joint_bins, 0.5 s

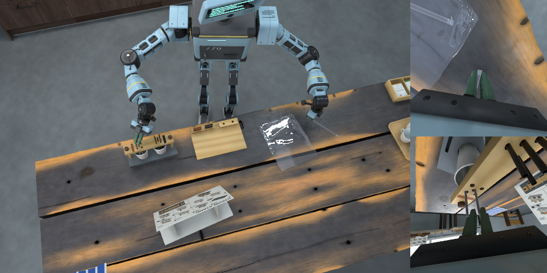R joints 96 57 -86 83 44 -60 66, 658 -473 981, 63 -31 -71, 44 90 -1, 10. L joints 29 58 -8 81 58 -89 49, 406 574 807, 0 0 -100, -79 61 0, 9. Torso joints 471. Base. Camera 1390 -88 2741, -40 0 -92, -1 100 0

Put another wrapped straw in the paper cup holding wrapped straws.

136 150 135 175 142 121 107 73 94 132 145 178 121 155 140 14 128 128 128 128
